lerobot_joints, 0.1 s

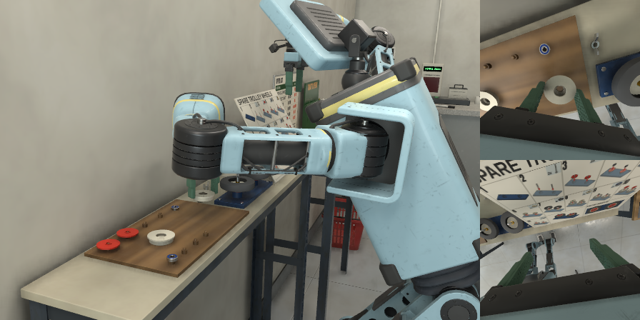R joints 17 129 44 113 -44 97 -135, 365 -300 284, 0 0 -100, 0 -100 0, 110. L joints 123 44 -86 115 -85 95 -139, 457 185 59, 1 0 -100, -50 -86 0, 58. Torso joints 378. Base. Camera -41 1190 421, 36 -90 -24, -93 -38 2
{"right_j1.pos": 17.2, "right_j2.pos": 128.6, "right_j3.pos": 43.9, "right_j4.pos": 112.8, "right_j5.pos": -44.3, "right_j6.pos": 96.7, "right_j7.pos": -135.1, "right_grip.pos": 100, "left_j1.pos": 122.7, "left_j2.pos": 44.4, "left_j3.pos": -86.0, "left_j4.pos": 114.9, "left_j5.pos": -85.3, "left_j6.pos": 94.7, "left_j7.pos": -139.4, "left_grip.pos": 53, "t1.pos": 378.0, "forward.pos": 0.0, "left.pos": 0.0, "turn_left.pos": 0.0}

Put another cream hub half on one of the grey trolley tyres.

{"right_j1.pos": 17.1, "right_j2.pos": 128.5, "right_j3.pos": 43.7, "right_j4.pos": 113.0, "right_j5.pos": -44.4, "right_j6.pos": 96.4, "right_j7.pos": -135.1, "right_grip.pos": 100, "left_j1.pos": 124.1, "left_j2.pos": 36.4, "left_j3.pos": -84.6, "left_j4.pos": 112.8, "left_j5.pos": -83.1, "left_j6.pos": 96.0, "left_j7.pos": -133.2, "left_grip.pos": 44, "t1.pos": 380.2, "forward.pos": -0.1, "left.pos": 0.1, "turn_left.pos": 0.0}
